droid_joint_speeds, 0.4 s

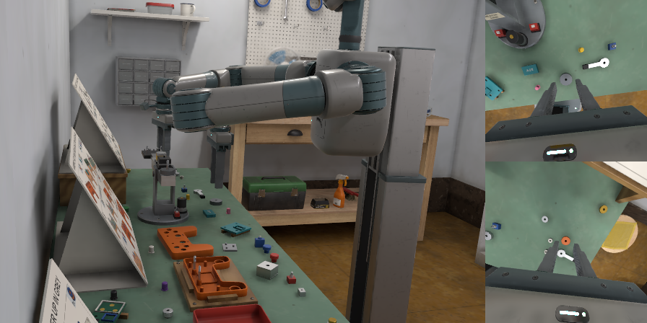R joints 82 56 -89 97 85 -84 14, 614 -379 73, 0 0 -100, 46 -89 0, 37. L joints 82 9 -94 117 80 -89 -59, 422 -59 72, 0 0 -100, 21 -98 0, 49. Torso joints 673. Base. Camera 478 1505 503, -8 -97 -22, -100 7 6

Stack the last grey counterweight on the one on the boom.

[0.00, 0.00, 0.00, 0.00, 0.00, 0.00, 0.00, 0.71, -0.09, 0.01, -0.08, -0.02, -0.12, 0.05, -0.01, 0.61, 0.000, 0.000, 0.000, 0.000]
